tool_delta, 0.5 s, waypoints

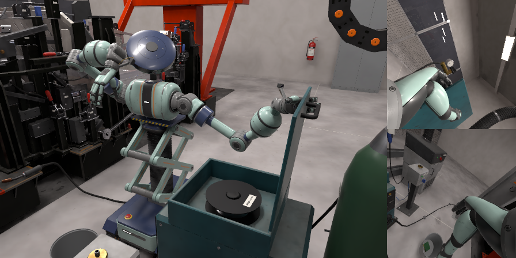R -373 321 1128, 0 100 0, -47 0 -88, 96, tips 15 -12 123, 21 106 124, 4 106 125, -13 107 122. L 359 247 870, -51 -25 -82, -86 12 50, 55, tips 15 -13 124, 21 -83 125, 4 -82 125, -12 -80 121. Camera 1351, 0 37 93, 100 -1 0

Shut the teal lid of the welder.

R500500500500500500500 L487597503480496531497t500499500i499502500m500501500r500500500
